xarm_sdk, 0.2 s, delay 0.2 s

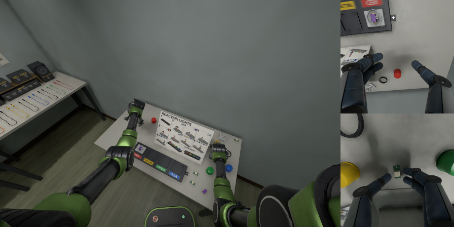R 499 -361 31, 0 0 -100, -87 50 0, 24, tips 0 -21 146, 12 20 146, -12 20 146. L 727 220 207, 0 0 -100, 66 75 0, 62, tips 0 40 145, 12 -39 146, -12 -39 146. Base. Camera 113 -5 995, 66 -4 -75, -6 -100 0
right.set_servo_cartesian([499.4, -360.9, 30.8, 179.9, 0.1, -119.9])
right.set_gripper_position(163)
right.move_thumb(0.0, -21.3, 145.6)
right.move_index(11.5, 20.0, 146.5)
right.move_middle(-11.5, 20.0, 146.4)
left.set_servo_cartesian([727.0, 219.8, 207.1, 179.8, 0.0, 138.8])
left.set_gripper_position(416)
left.move_thumb(0.0, 40.2, 145.5)
left.move_index(11.5, -38.6, 146.3)
left.move_middle(-11.5, -38.6, 146.3)
base.move(0.0, 0.0, 0.0)

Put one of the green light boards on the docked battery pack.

right.set_servo_cartesian([500.1, -361.1, 17.1, 179.9, 0.1, -119.6])
right.set_gripper_position(160)
right.move_thumb(0.0, -21.4, 145.3)
right.move_index(11.5, 19.5, 146.6)
right.move_middle(-11.5, 19.6, 146.5)
left.set_servo_cartesian([726.7, 219.7, 207.1, 179.9, 0.0, 138.8])
left.set_gripper_position(418)
left.move_thumb(0.0, 40.0, 144.9)
base.move(-0.1, 0.0, 0.0)
